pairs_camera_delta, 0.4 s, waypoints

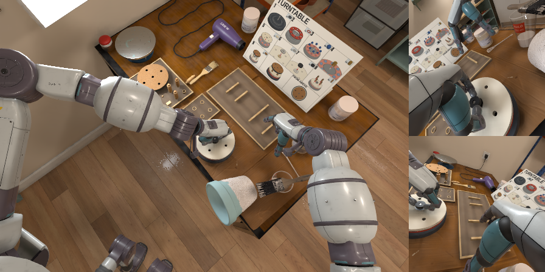R 262 -1 876, -16 37 92, -21 -92 34, 85, tips 21 -14 152, 21 130 153, 9 54 93. L 44 13 931, 0 33 94, -92 37 -13, 12, tips 25 -35 133, 26 -79 135, 9 -56 78. Base. Camera 1695, -1 -34 -94

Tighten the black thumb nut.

R: position x=+0 y=+1 z=+1 rotation rx=-0.1 ry=+0.0 rz=+0.0 thumb thumb_x=+0 thumb_y=+0 thumb_z=+1 index index_x=+0 index_y=+0 index_z=+0 middle middle_x=+0 middle_y=+0 middle_z=+0 | L: position x=+2 y=-2 z=+0 rotation rx=-0.4 ry=+8.7 rz=+22.5 grip=-12 thumb thumb_x=+0 thumb_y=-8 thumb_z=-3 index index_x=+2 index_y=+9 index_z=-4 middle middle_x=+0 middle_y=+0 middle_z=+0 | base forward=+0 left=+0 turn_left=+0.0
